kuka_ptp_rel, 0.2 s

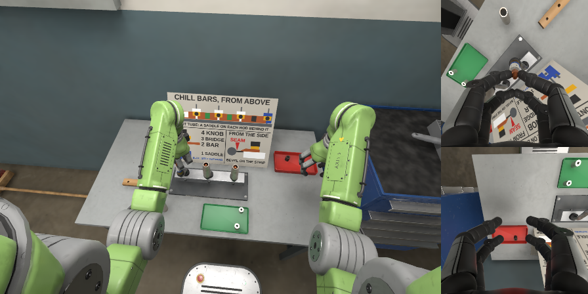R joints 13 -23 88 45 125 142 21, 473 -288 1024, 0 0 -100, -1 100 0, 40, tips 18 -28 147, 18 28 147, -18 28 146, -18 -28 146. L joints -1 -18 74 52 127 138 -11, 489 188 981, 0 0 -100, 76 65 0, 7, tips 19 12 145, 18 -11 144, -18 -5 142, -18 5 142. Torso joints 811. Base. Head 5 55. Camera 105 6 1647, 57 5 -82, 9 -100 0

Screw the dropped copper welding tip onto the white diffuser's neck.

R: PTP_REL {A1 0.00, A2 -0.08, A3 0.05, A4 0.05, A5 -0.01, A6 0.02, A7 -0.01}
L: PTP_REL {A1 -0.29, A2 -0.86, A3 1.30, A4 -0.94, A5 0.38, A6 -0.93, A7 -7.52}
L: GRIP(0.0)
